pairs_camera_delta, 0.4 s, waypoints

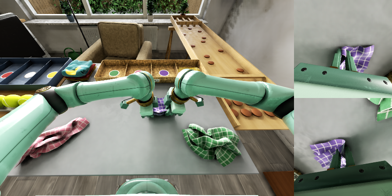R 100 67 483, -18 56 81, 0 82 -57, 13. L 17 74 479, 18 56 81, -2 -82 57, 14. Base. Head 0 52. Camera 1206, 0 -62 -78

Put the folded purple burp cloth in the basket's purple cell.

R: position x=+2 y=-2 z=+4 rotation rx=+0.5 ry=+0.2 rz=+0.3 grip=-10 | L: position x=+0 y=-2 z=+4 rotation rx=-0.2 ry=-0.1 rz=+0.0 grip=-9 | base forward=+0 left=+1 turn_left=+0.0 | head pan=-0.1 tilt=+0.0
